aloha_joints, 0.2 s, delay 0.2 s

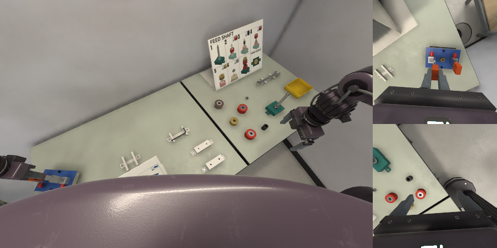R joints 122 88 -134 113 -78 -4 -156, 359 -421 193, 0 0 -100, -100 0 0, 110. L joints 76 118 -98 111 -68 -2 78, 214 550 172, 0 0 -100, 8 100 0, 14. Torso joints 854. Base. Camera 118 -1 727, 48 -1 -88, -1 -100 0
[1.333, 2.057, -1.718, 1.942, -1.195, -0.027, 1.367, 0.13, 2.125, 1.539, -2.337, 1.969, -1.367, -0.066, -2.721, 1.00, 0.854, 0.000, 0.000, 0.000]

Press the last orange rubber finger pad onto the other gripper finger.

[1.330, 2.046, -1.746, 1.934, -1.157, -0.034, 1.374, 0.00, 2.126, 1.539, -2.337, 1.969, -1.368, -0.065, -2.721, 1.00, 0.854, 0.000, 0.000, 0.000]
